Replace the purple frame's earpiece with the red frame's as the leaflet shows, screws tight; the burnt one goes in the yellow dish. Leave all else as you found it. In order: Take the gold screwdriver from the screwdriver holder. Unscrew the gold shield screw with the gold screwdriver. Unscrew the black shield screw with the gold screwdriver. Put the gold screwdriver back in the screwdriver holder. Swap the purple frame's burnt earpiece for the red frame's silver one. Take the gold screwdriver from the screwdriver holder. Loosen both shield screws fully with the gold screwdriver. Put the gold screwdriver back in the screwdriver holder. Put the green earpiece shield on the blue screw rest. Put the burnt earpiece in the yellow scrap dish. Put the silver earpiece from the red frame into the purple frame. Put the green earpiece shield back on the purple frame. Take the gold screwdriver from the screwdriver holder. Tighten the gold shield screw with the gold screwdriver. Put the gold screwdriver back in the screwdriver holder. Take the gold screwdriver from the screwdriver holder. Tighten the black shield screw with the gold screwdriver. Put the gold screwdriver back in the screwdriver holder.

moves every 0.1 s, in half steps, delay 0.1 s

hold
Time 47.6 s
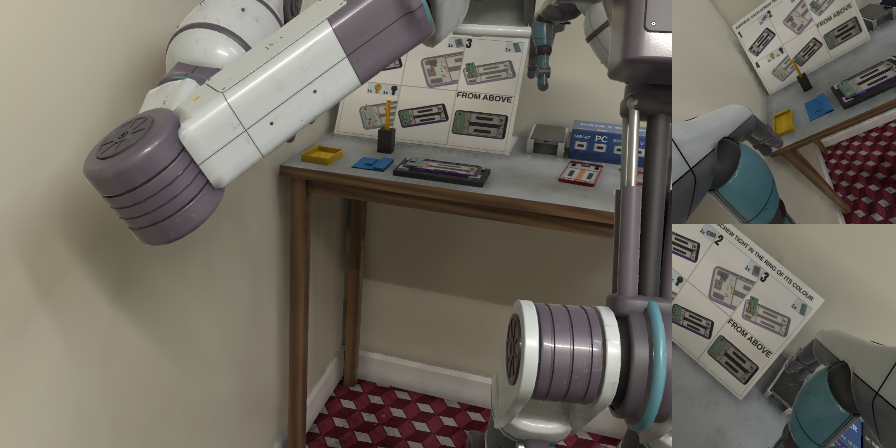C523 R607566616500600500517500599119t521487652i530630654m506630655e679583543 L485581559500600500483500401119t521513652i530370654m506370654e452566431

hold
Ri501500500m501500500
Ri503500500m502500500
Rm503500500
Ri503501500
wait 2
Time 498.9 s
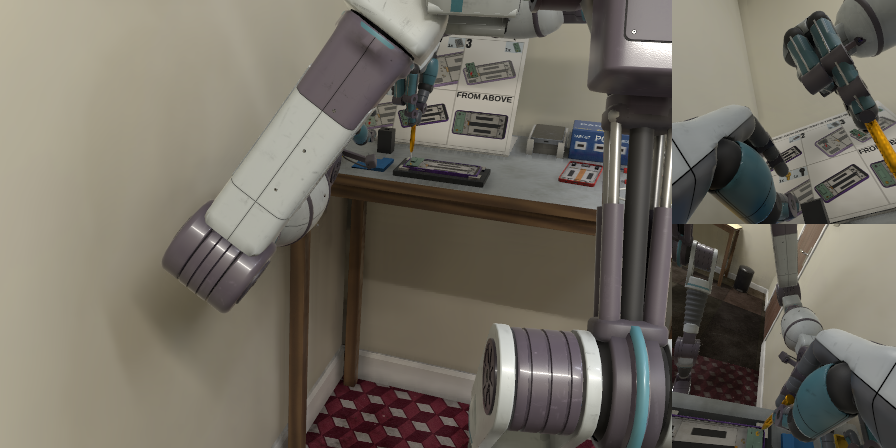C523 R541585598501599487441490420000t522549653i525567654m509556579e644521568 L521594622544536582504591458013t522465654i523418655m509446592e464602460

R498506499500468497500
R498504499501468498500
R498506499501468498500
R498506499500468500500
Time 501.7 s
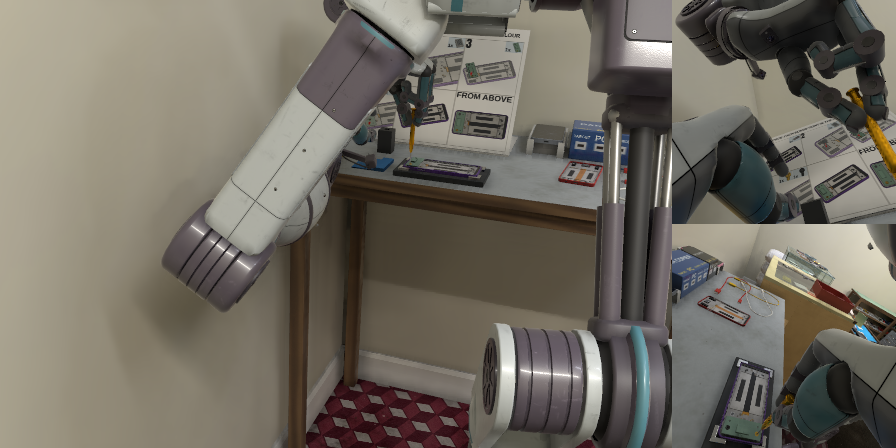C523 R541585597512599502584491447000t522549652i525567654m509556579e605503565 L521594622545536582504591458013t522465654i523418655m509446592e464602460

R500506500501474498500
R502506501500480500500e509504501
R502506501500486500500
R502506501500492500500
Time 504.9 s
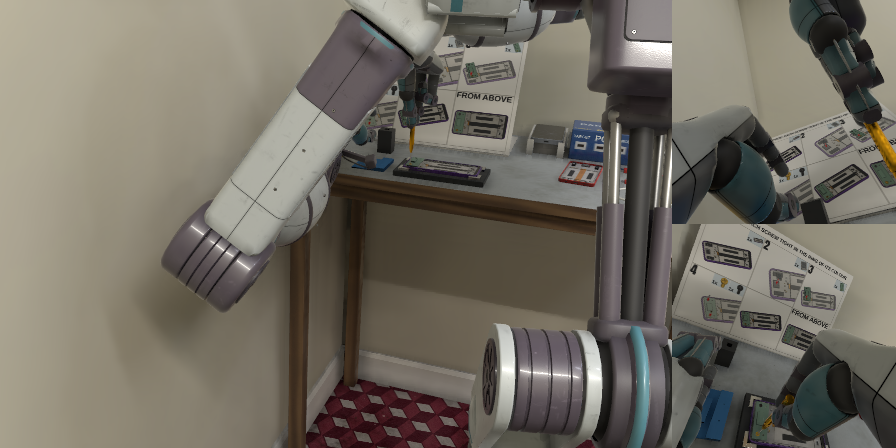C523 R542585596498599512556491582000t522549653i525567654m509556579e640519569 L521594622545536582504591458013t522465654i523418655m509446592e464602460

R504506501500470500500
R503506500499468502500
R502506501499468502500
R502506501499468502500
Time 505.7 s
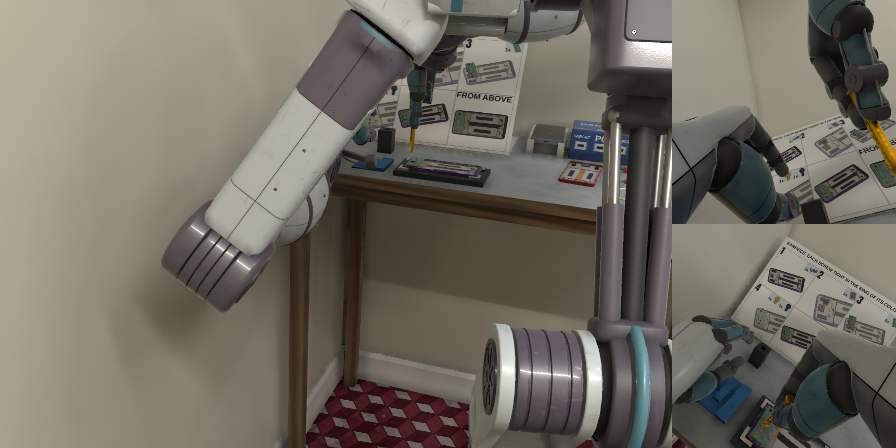C523 R542585597493599510513491599000t522549653i525567654m509556579e656510568 L521594622545536582504591458013t522465654i523418655m509446592e464602460

R503506502499468502500
R503506502499468502500
R503506502499468502500
R502506501499468502500
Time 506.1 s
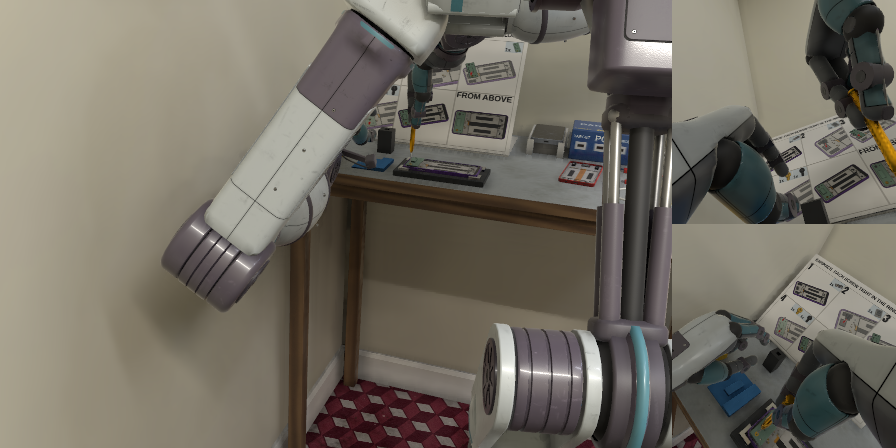C523 R542585597491599508489491599000t522549653i525567654m509556579e664510566 L521594622545536582504591458013t522465654i523418655m509446592e464602460

R502506501499468502500
R502506501499468502500
R500506503499468502500
R500506503499468502500
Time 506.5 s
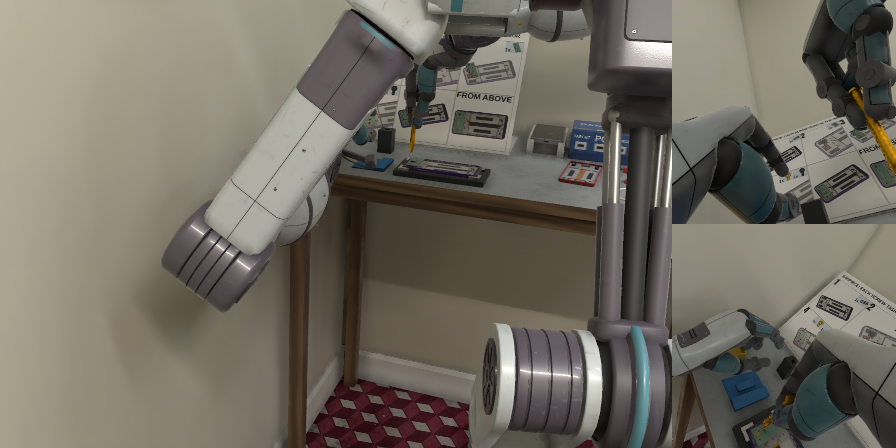C523 R542585597489599506466491594000t522549653i525567654m509556579e671508565 L521594622545536582504591458013t522465654i523418655m509446592e464602460

R502506504499468502500
R500506503499468502500
R500506503499472502500
R500506503499474502500
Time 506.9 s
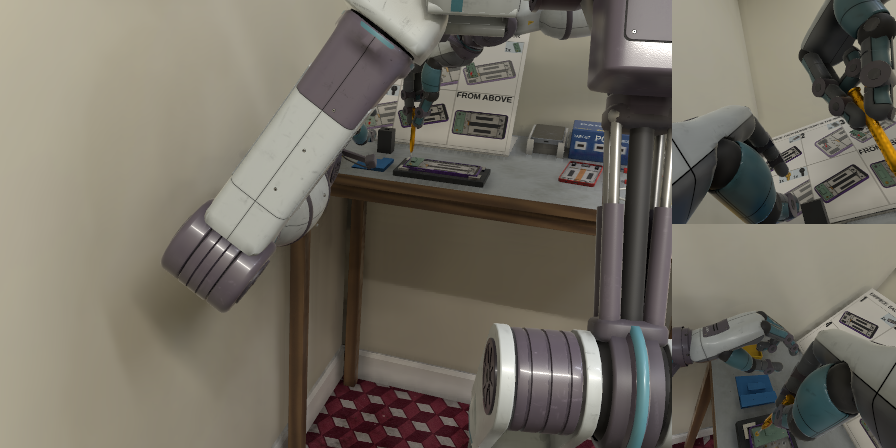C523 R542585597488599503445491583000t522549653i525567654m509556579e675505563 L521594622545536582504591458013t522465654i523418655m509446592e464602460

R502506501500480500500
R502506501500486500500
R500506500499492502500
hold
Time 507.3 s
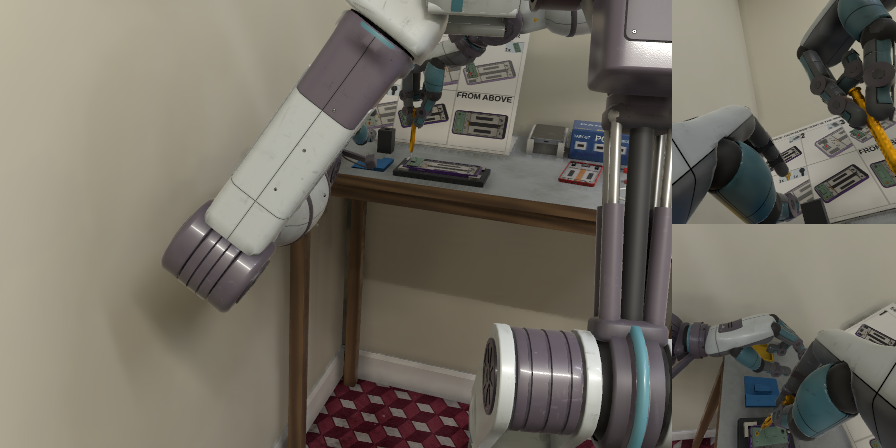C523 R542585597488599501433491574000t522549653i525567654m509556579e677502563 L521594622545536582504591458013t522465654i523418655m509446592e464602460

hold
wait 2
R500504500
R500500500
R502498501
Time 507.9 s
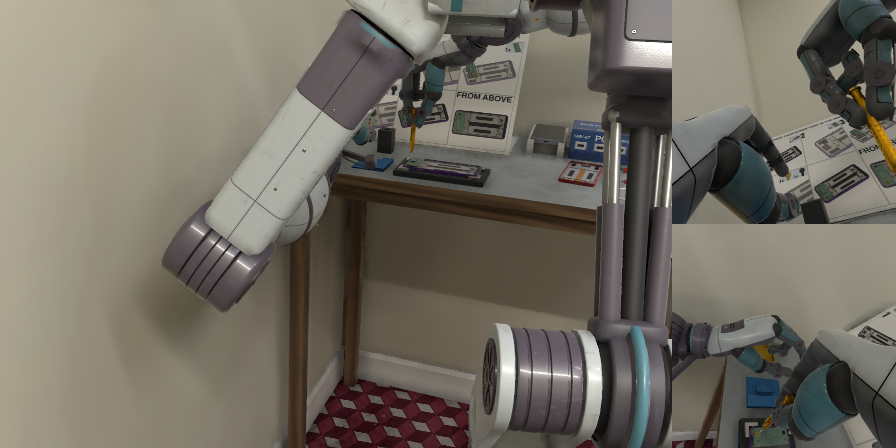C523 R542585597487599501432490573000t522549653i525567654m509556579e678502562 L521594622545536582504591458013t522465654i523418655m509446592e464602460

hold
R500496500
R500496500
hold
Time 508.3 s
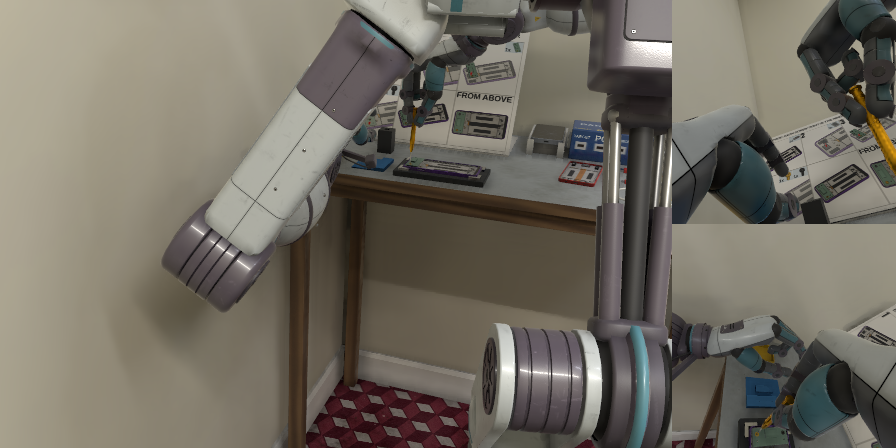C523 R542584597487599501432490573000t522549653i525567654m509556579e678501562 L521594622545536582504591458013t522465654i523418655m509446592e464602460

hold
R500498500 L500500503
R500494500 L504500505
R499494502500508500500 L504500508
R500496503500518500500 L503500509
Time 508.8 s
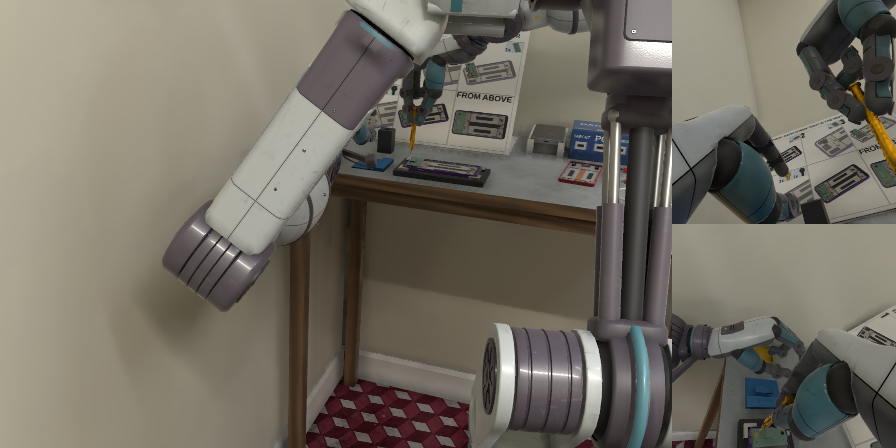C523 R542584597487599501432490573000t522549653i525567654m509556579e678501562 L521594623545536582504591458013t522465654i523418655m509446592e464602460

R500498500500530500500 L501498508
R500496500500540500500i503484493e477514508 L501498508
R498496499501552498500t503517493 L503500509
R498496499500562497500 L502500511
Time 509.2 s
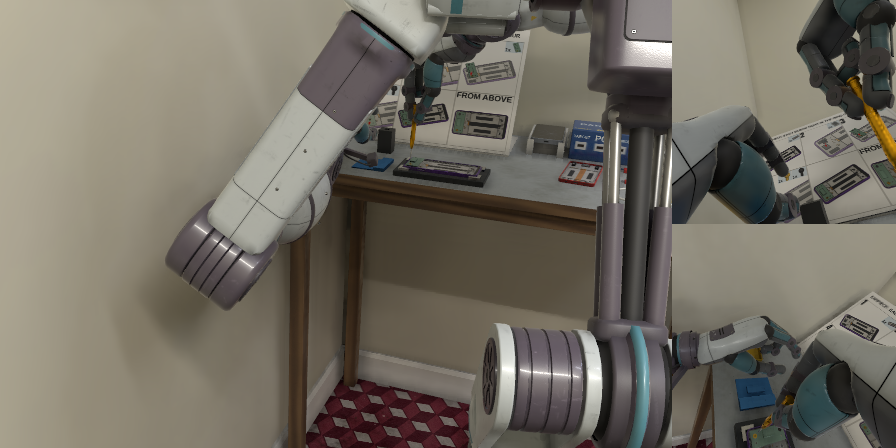C523 R543583598487599503449491586000t522549653i525567654m509556579e676504563 L522594625545536582504591458013t522465654i523418655m509446592e464603462

R497498500500572497500 L502500511
R498498503501582498500 L504500512
R498500503502586497500 L504500512
R496500502501586496500 L502500511
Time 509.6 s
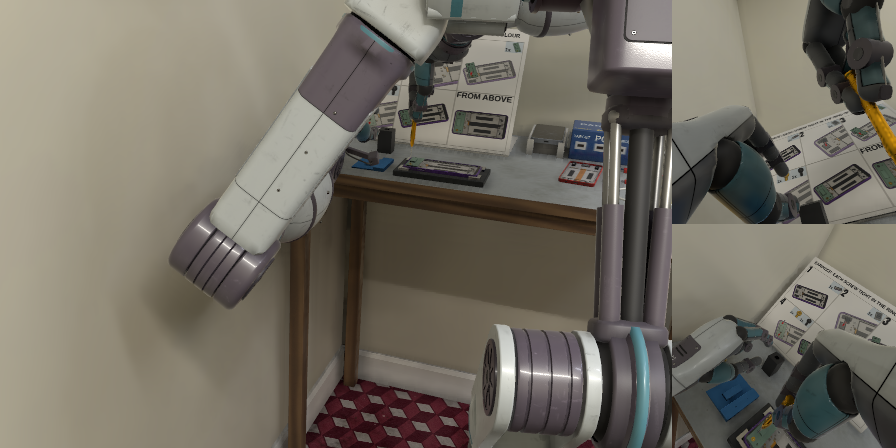C523 R543582598489599508499492600000t522549653i525567654m509556579e663509567 L523594627545536582504591458013t522465654i523418655m509446592e465603465

R495500504501586496500e387516511 L503500509
R495500504501586496500 L504498508
R497498505501588496500e395526500 L503498507
R497502505499588494500e395482500 L503502507
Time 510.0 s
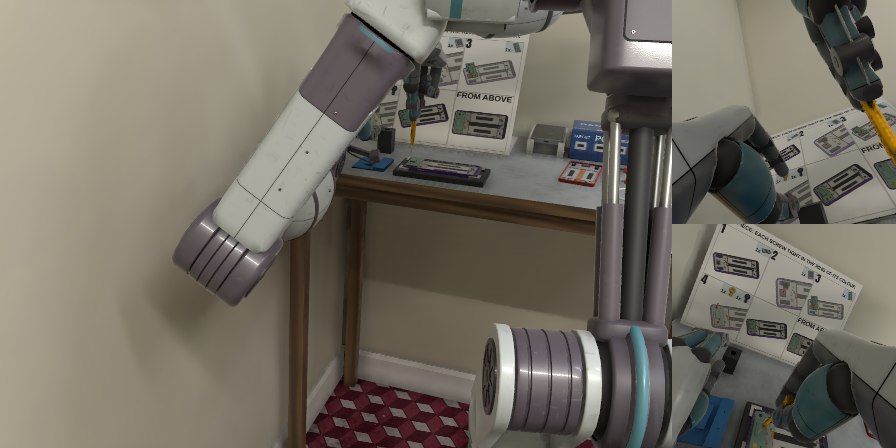C523 R543582600496599512558492581000t522549653i525567654m509556579e642514569 L524594629545536582504591458013t522465654i523418655m509446592e466604467

R495500507501586496500e393430499
R494496508500586497500e400418493
R497494508500586497500e409436487
R499494509500586497500e418456484
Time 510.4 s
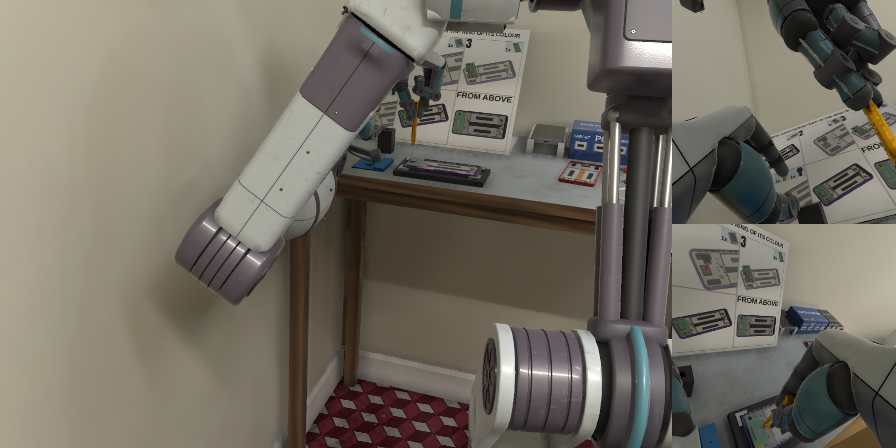C523 R542583601505599511595492530000t522549653i525567654m509556579e621506569 L524594630544536582504591458013t522465654i523418655m509446592e466604468

R499498512498586499500e430472485
R499500512497588500500e443488487
R499500512497588500500e456500489
R501496513498586499500e470508491
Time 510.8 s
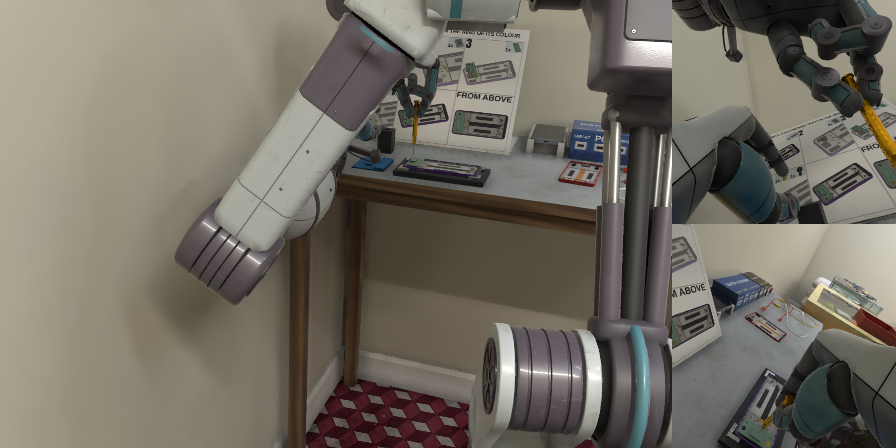C523 R543582602511599506594491467000t522549653i525567654m509556579e607500566 L524594630544536582504591458013t522465654i523418655m509446592e466604468

R504498512498586499500
R504498512499586502500
R504502512499586502500e531554507
R505502511499586502500e549560510 L502500501
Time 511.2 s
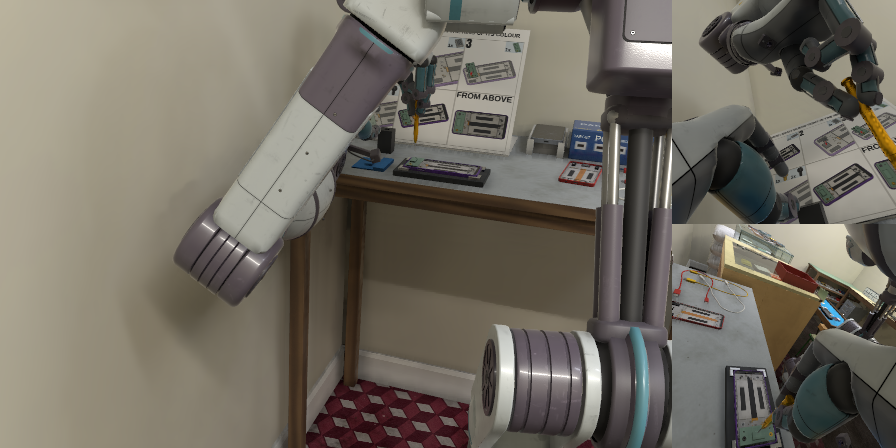C523 R543582604513599497555491417000t522549653i525567654m509556579e604504565 L524594630545536582504591458013t522465654i523418655m509446592e466604468

R508504510499586502500
R509502511499586502500
R509504509499586502500
R509500509500586503500
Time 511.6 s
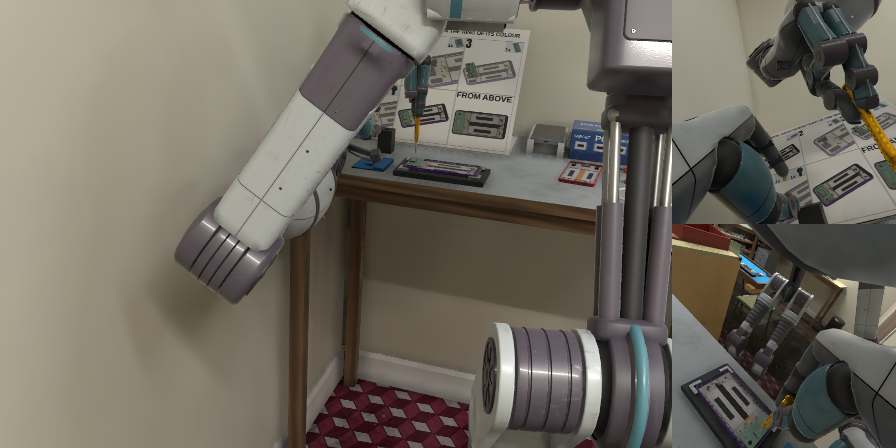C523 R544582606509599490495491401000t522549653i525567654m509556579e616513567 L524594630545536582504591458013t522465654i523418655m509446592e466603468

R509500509500588503500e630530506
R509500509499588504500
R509500509499588504500e636526490
R507498507501586506500
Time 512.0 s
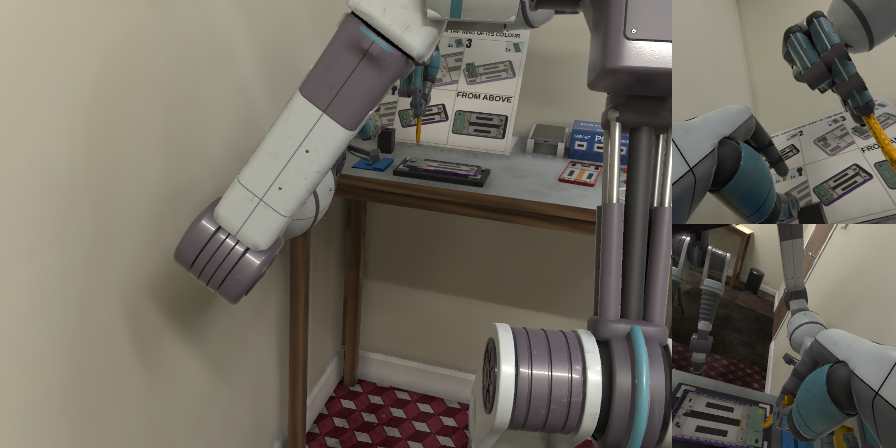C523 R545583608503599487436492423000t522549653i525567654m509556579e641518569 L524594630545536582503591458013t522465654i523418655m509446592e466603468

R505500503501578506500
R505498503501568506500
R503500502500556503500
R504502501500546503500
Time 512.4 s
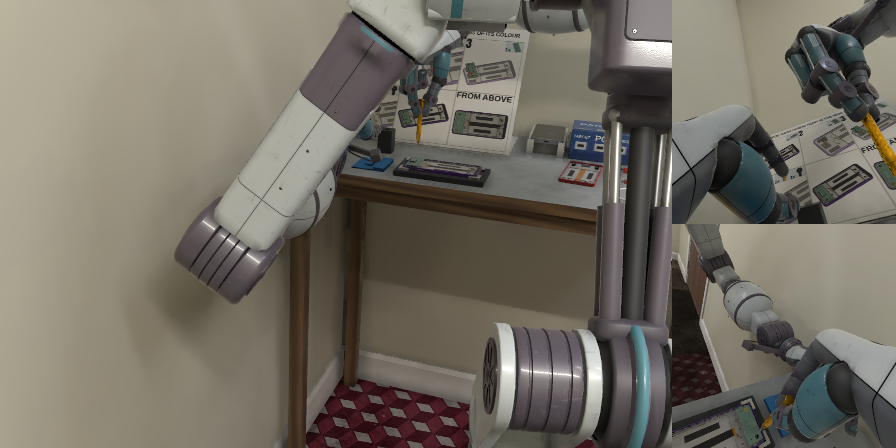C523 R546583609495599488405492470000t522549653i525567654m509556579e664517566 L524594630545536582503591458013t522465654i523418655m509446592e466603468

R502500501502536504500
R502500501502524504500
R502502501
R499506502500498500500
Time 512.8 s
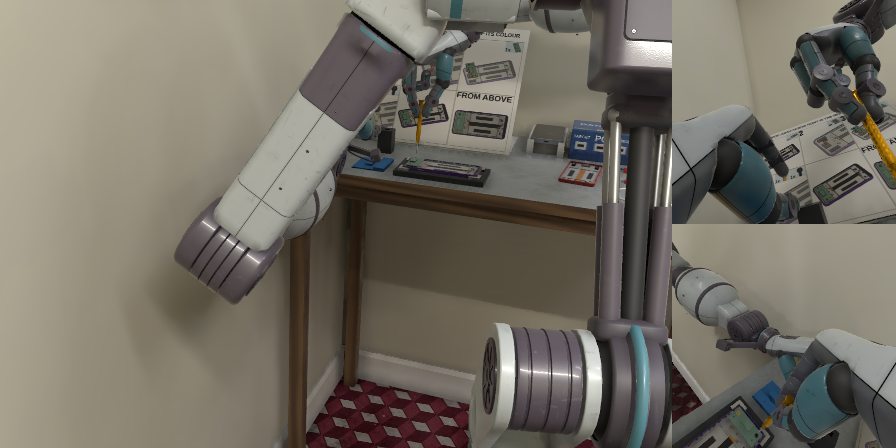C523 R546583609491599491400491497000t522549653i525567654m509556579e673513564 L524594630545536582504591458013t522465654i523418655m509446592e466603468

R497508500500492500500
R499506502502490501500
R502504501502490501500
R500502500500492500500
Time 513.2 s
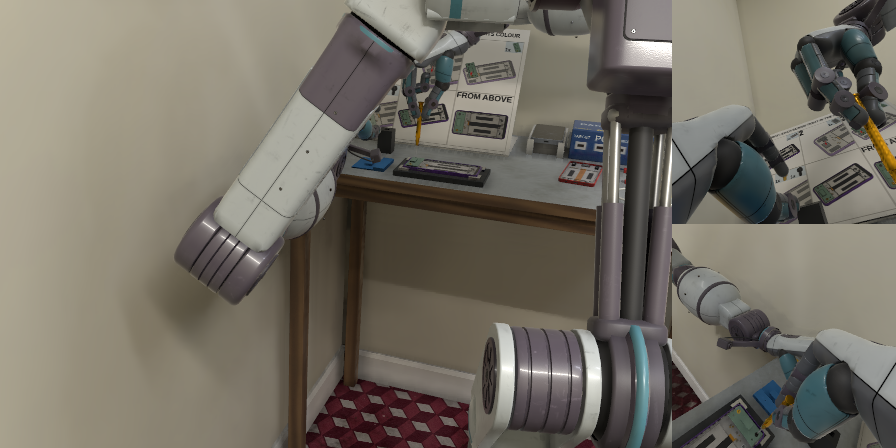C523 R546584610491599491401491493000t522549653i525567654m509556579e672515564 L524594630545536582504591458013t522465654i523418655m509446592e466604468

R500502500
hold
hold
hold
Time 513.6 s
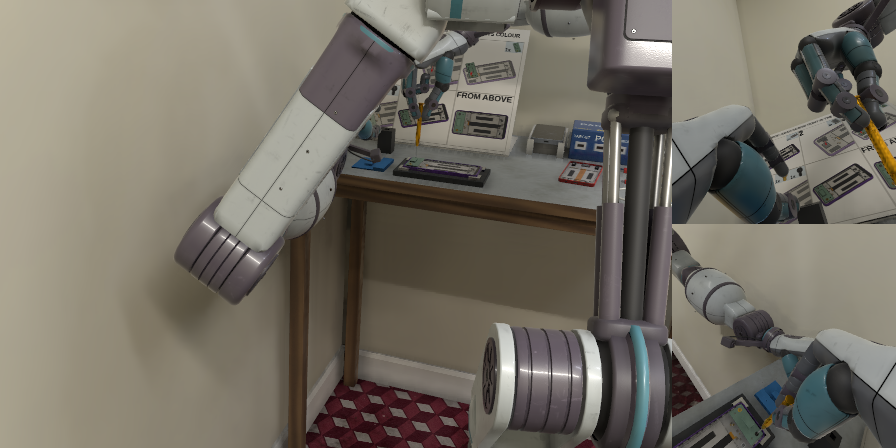C523 R546585609492599490401491489000t522549653i525567654m509556579e671516564 L524594630545536582504591458013t522465654i523418655m509446592e466604468

R500500500498496499500
R498500499500494497500
R497500498502494497500
R497500498502496497500
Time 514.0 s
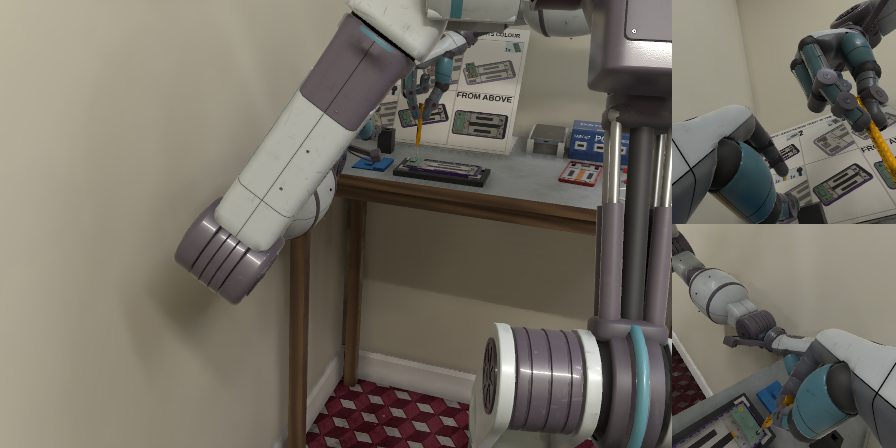C523 R546585609493599490401492487000t522549653i525567654m509556579e670516564 L524594630545536582504591458013t522465654i523418655m509446592e466604468

hold
hold
hold
R499502502500496500500
hold
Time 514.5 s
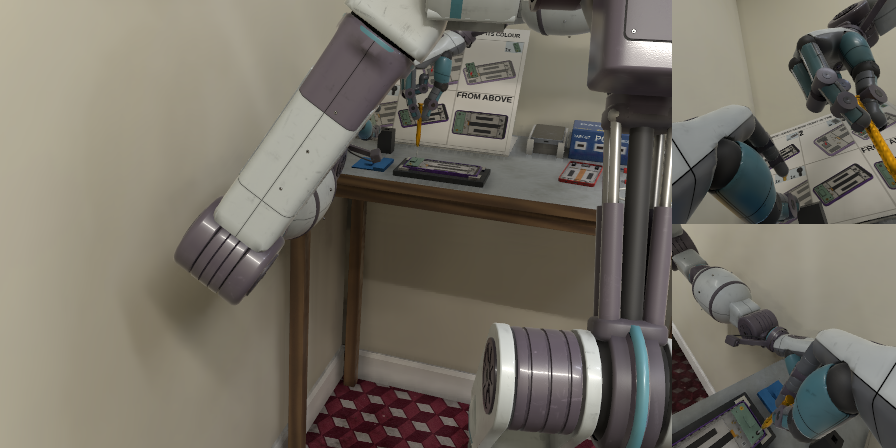C523 R546585609494599491401493485000t522549653i525567654m509556579e669515565 L524594630545536582504591458013t522465654i523418655m509446592e466604468

R498504499500496500500
R500502500500496500500
R500504500500494500500
hold
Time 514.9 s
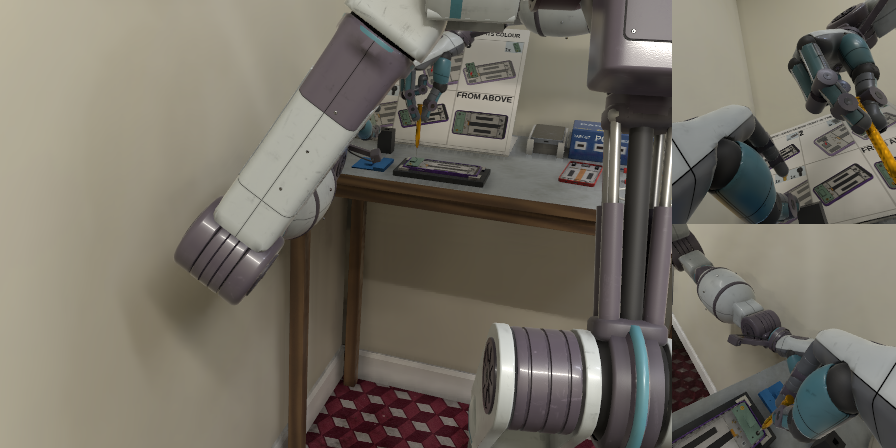C523 R545585609495599491402493482000t522549653i525567654m509556579e668516565 L524594630545536582504591458013t522465654i523418655m509446592e466604468

R500504500500498500500
hold
R500504500
hold
R500504500500498500500
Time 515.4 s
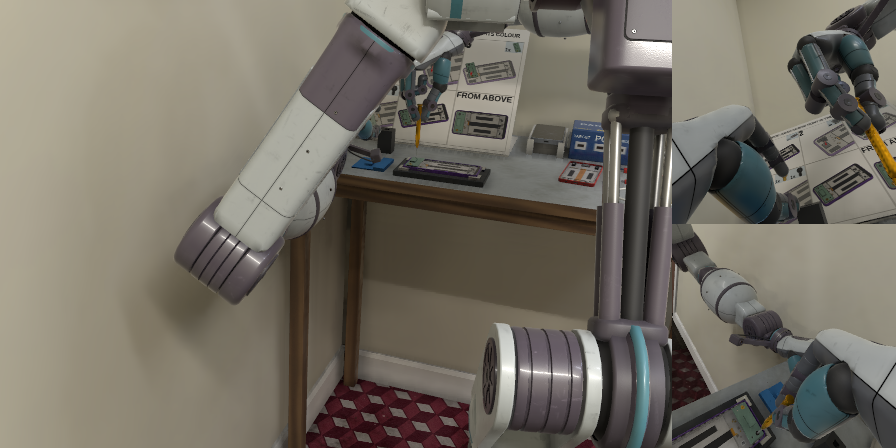C523 R545585609494599491402493480000t522549652i525567654m509556579e667517565 L524594630545536582504591458013t522465654i523418655m509446592e466604468

R500504500500494500500
R500506500500490500500
R500506500500482500500
R500506500498476499500
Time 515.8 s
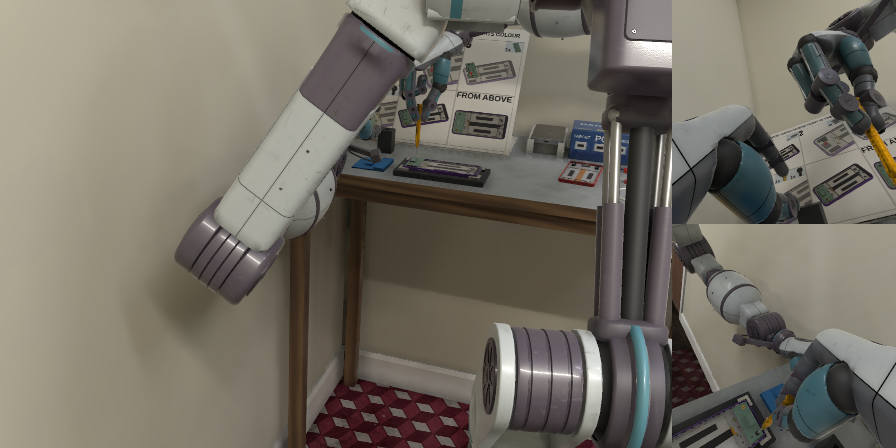C523 R545585609495599490404492475000t522549652i525567654m509556579e666517565 L524594630545536582504591458013t522465654i523418655m509446592e466604468

R498506499498472499500
R497506500500470500500
R497506500500470500500
R500506500500468497500
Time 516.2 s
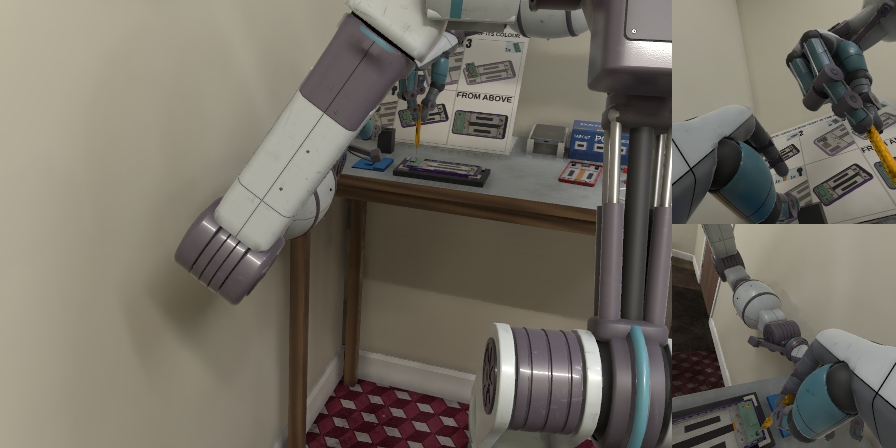C523 R545585609496599489411492455000t522549652i525567654m509556579e659520566 L524594630544536582504591458013t522465654i523418655m509446592e466604468

R498506499500468497500
R497506500501468498500
R497506500500468500500
R498506499498468499500
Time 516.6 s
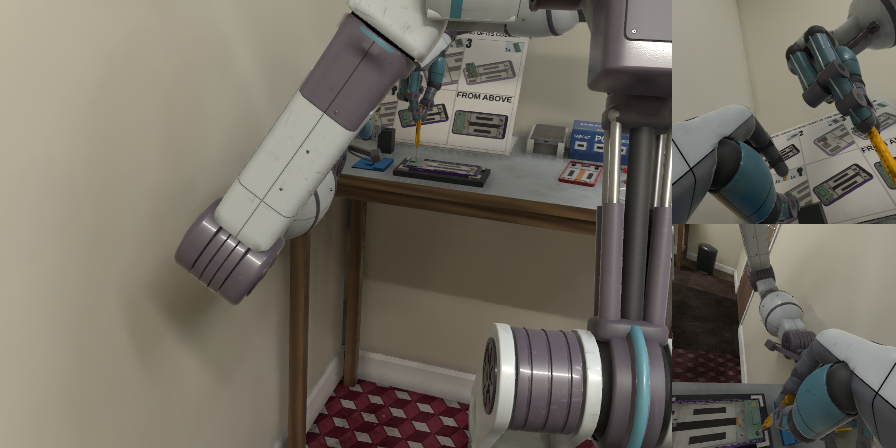C523 R545585609499599489424492436000t522549652i525567654m509556579e650520568 L524594630544536582504591458013t522465654i523418655m509446592e466604468

R498506499500470497500t505517495
R498506499501468498500
R500506500501468498500
R500506500501468498500
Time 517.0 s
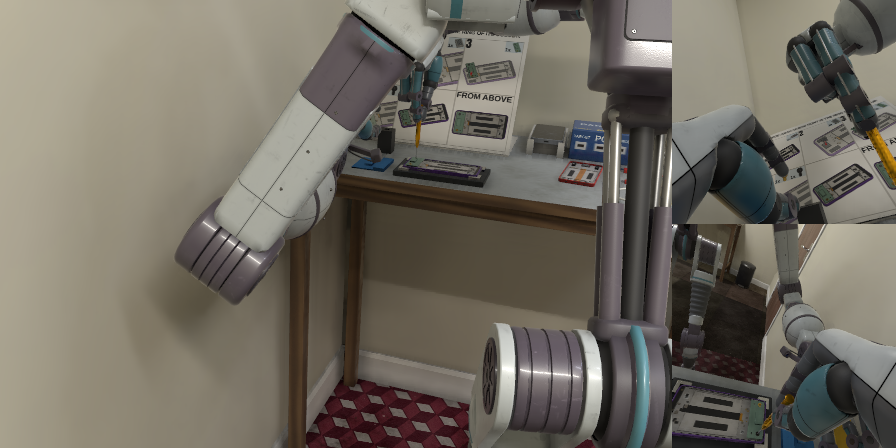C523 R545585609501599489441492420000t522549653i525567654m509556579e641520568 L524594630544536582504591458013t522465654i523418655m509446592e466604468

R498506499500468497500
R498508499500468497500
R497508500501470498500
R500506500501470498500
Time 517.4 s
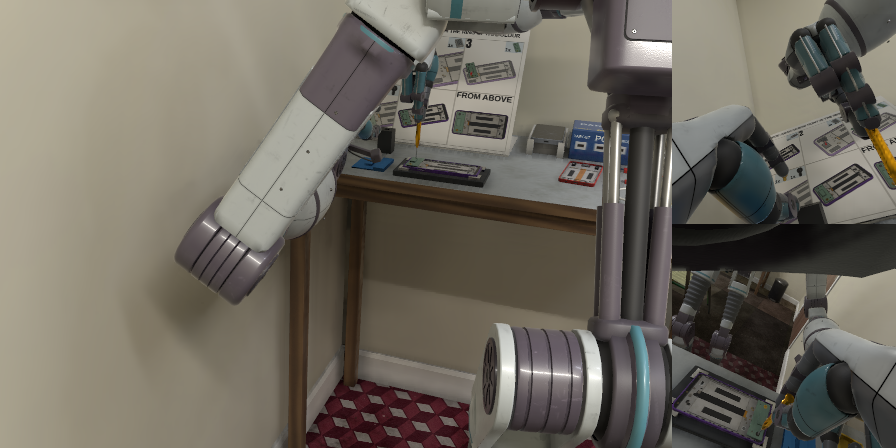C523 R545585609504599490461492408000t523549653i525567654m509556579e631519568 L524594630544536582504591458013t522465654i523418655m509446592e466604468

R500506500500468497500
R500506500500468497500
R498506499501468498500
R498508499500468500500
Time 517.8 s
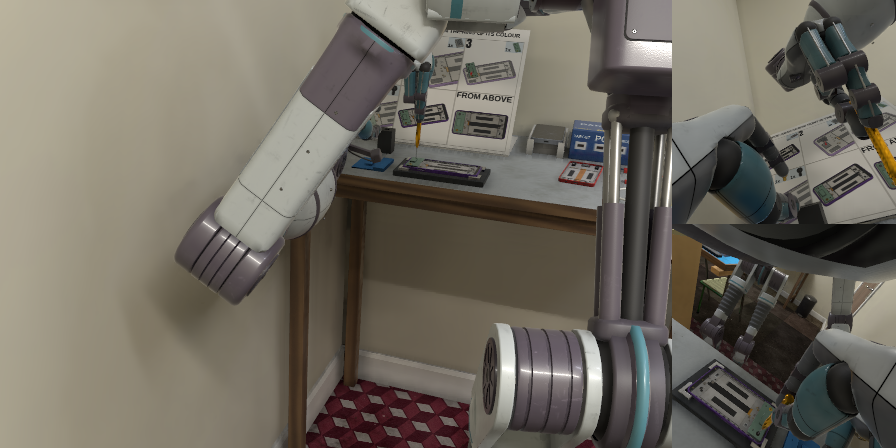C523 R545585609506599491483493402000t523549653i525567654m509556579e622518568 L524594630544536582504591458013t522465654i523418655m509446592e466604468

R500506497500468500500
R500506500501468498500
R500506500501468498500
R498508499500468497500
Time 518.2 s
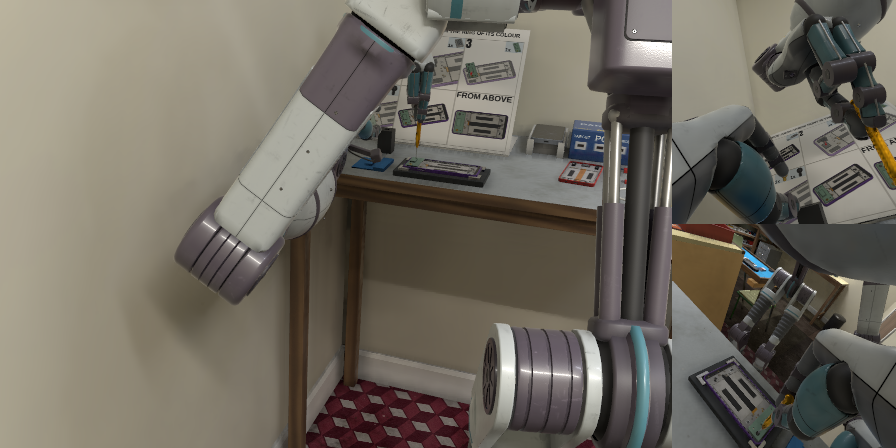C523 R545585608508599493506493400000t523549653i525567654m509556579e615517567 L524594630544536582504591458013t522465654i523418655m509446592e466604468

R498506499500468497500
R498506499501468498500t503517494
R502506501501470498500e480482498
R502506501501468498500e480474498
